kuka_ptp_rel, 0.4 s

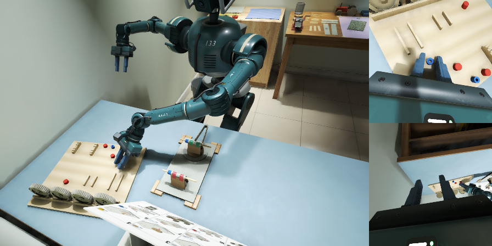R joints 109 109 -95 130 98 -67 -8, 359 -382 164, 53 28 -80, -48 88 -1, 39. L joints 87 13 -108 68 50 -49 -108, 686 46 28, 70 -7 -71, -10 -100 0, 25. Torso joints 329. Base. Camera 805 630 712, -47 -55 -69, -71 70 -9

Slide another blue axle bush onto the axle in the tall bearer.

L: PTP_REL {A1 -0.22, A2 -0.24, A3 -0.04, A4 -0.30, A5 -0.19, A6 -0.08, A7 0.31}
L: GRIP(29.4)
